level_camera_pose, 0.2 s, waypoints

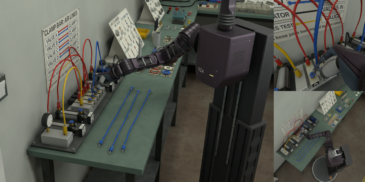R -185 803 1625, -57 71 -41, -54 6 84, 2, tips 13 29 104, 13 49 105, 6 37 54, -8 34 49, -17 32 45. Base. Camera 924, 1 45 89, 100 -3 0
R454701656443571459446506584002t500500500i500500500m500500500r500500500l500500500 B500500500

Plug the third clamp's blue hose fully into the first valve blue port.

R452701657444573461447505585000t501518493i503483492m500500501l500500501
